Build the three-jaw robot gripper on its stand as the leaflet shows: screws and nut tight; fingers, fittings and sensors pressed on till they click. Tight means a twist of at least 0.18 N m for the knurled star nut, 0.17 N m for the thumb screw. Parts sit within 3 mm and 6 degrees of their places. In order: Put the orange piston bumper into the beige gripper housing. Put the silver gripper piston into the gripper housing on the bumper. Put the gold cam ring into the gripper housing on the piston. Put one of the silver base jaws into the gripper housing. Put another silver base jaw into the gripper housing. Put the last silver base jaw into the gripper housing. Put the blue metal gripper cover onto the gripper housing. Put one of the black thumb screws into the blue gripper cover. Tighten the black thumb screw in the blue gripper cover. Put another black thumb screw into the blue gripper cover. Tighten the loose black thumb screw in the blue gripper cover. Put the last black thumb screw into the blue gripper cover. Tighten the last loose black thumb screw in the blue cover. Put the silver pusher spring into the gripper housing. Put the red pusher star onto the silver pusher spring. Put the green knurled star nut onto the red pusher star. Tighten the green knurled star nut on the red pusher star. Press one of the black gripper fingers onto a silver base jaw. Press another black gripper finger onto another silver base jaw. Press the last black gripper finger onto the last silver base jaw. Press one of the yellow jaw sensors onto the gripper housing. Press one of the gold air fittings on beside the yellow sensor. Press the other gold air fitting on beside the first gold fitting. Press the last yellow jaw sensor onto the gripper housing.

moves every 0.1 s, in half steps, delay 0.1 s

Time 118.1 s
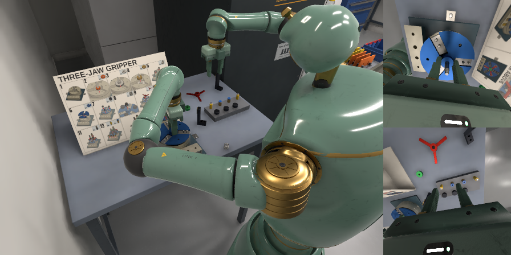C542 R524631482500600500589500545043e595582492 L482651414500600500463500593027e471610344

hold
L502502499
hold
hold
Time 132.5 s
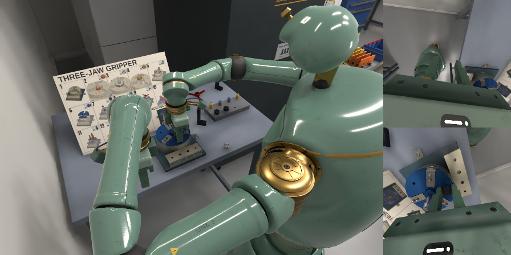C542 R487652403501600500533500405023e541606451 L468630345500600500463500593038e477597276

R497498499501454502515
R497498499500406500508
R500498500500386500500
R502498499498386501500
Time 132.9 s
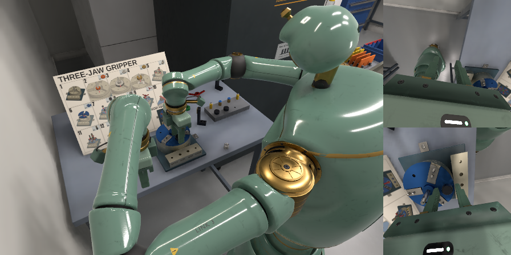C542 R487652403501600500561500421032e540603451 L468630345500600500463500593038e477597276

R503498501498388501500
R503498501500388500500e501482502
R502498499500388500500
R501500497500388500500
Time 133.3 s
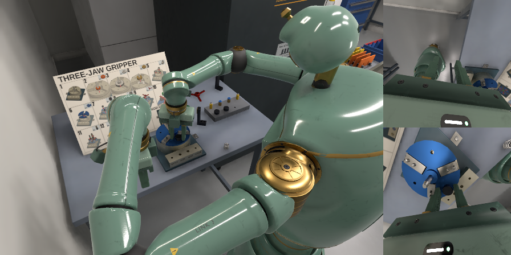C542 R487651404500600500600500493031e541599452 L468630345500600500463500593038e477597276

R500500500500388500500
R500498500500386500500
R502498499500388500500
R502498499500388500500
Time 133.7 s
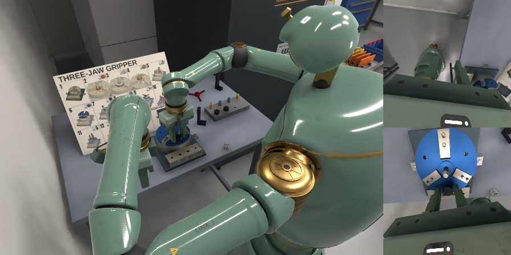C542 R487651403500600500572500569031e541594452 L468630345500600500463500593038e477597276

R501498502500388500500
R501498502498388501500
R502500499498388501500
R502500499500388500500
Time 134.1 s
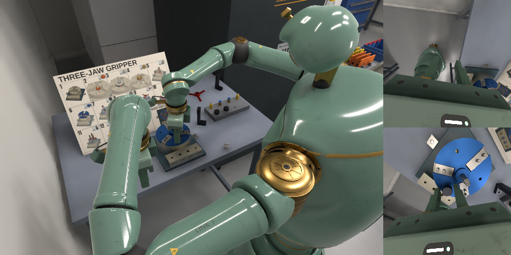C542 R487651403500600500498500600031e541590452 L468630345500600500463500593038e477597276

R502498499500388500500e499492496
R500498500500388500500
R500500500499388498500
R500500500500388500500
